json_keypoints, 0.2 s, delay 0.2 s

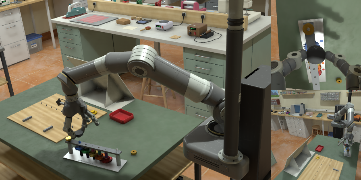R 649 310 139, 0 0 -100, 11 -99 0, 38, tips 0 -32 176, 30 106 171, 0 29 178, -30 104 172. Base. Camera -591 1182 1042, 63 -65 -43, -74 -66 -8
{"arm": {"points": [648.3, 310.1, 258.6, 645.4, 338.6, 138.6, 652.0, 281.4, 138.7], "thumb": [0.0, -31.6, 175.8], "index": [30.3, 106.0, 171.1], "middle": [0.0, 29.3, 177.9], "ring": [-30.3, 103.8, 172.2]}, "base": [0.0, 0.0, 0.000]}

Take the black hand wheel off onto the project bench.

{"arm": {"points": [700.2, 265.6, 257.6, 710.7, 283.8, 137.6, 689.6, 246.8, 137.7], "thumb": [0.0, -16.9, 171.7], "index": [30.3, 98.3, 174.5], "middle": [0.0, 6.7, 170.7], "ring": [-30.3, 98.3, 175.5]}}
